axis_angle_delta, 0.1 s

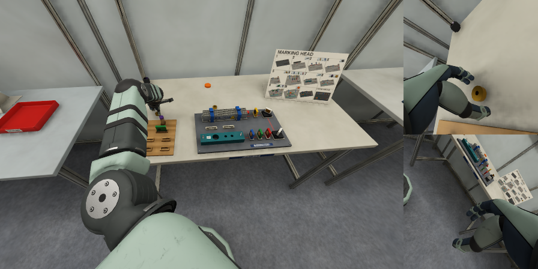R 322 -484 183, 0 0 -100, 57 82 0, 51, tips 12 8 104, 20 71 105, 5 71 105, -8 34 56. L 448 697 25, 0 0 -100, -26 -97 0, 60, tips 12 -3 104, 20 -75 105, 5 -77 105, -8 -34 55. Base. Head 40 52. Camera 111 49 653, 47 40 -78, 64 -76 0

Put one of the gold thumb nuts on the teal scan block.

right gripper: 5.1; thumb: 0.0 -0.1 0.0; index: 0.0 0.0 0.0; middle: 0.0 0.0 0.0; ring: 0.0 0.0 0.0
left position: -0.1 0.2 -1.3; rotation: 0.33 -0.83 0.44 0.1; gripper: 4.8; thumb: 0.0 -0.5 0.0; index: 0.0 0.6 0.0; middle: 0.0 0.8 0.0; ring: 0.0 0.0 0.0
base: 0.0 0.0 0.0
